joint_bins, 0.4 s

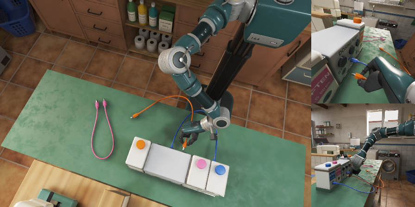R joints 86 29 -124 99 -132 90 5, 562 -177 946, 48 -1 -88, -1 -100 0, 4, tips 17 34 124, 16 60 125, 7 45 62, -10 43 56, -22 42 51. Torso joints 828. Base. Camera 815 -252 1945, -37 -11 -92, -30 96 0

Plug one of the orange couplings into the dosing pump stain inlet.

128 127 129 124 129 126 126 0 127 117 134 126 138 135 128 128 128 128 128 128 128 128 128 128 128 128 128
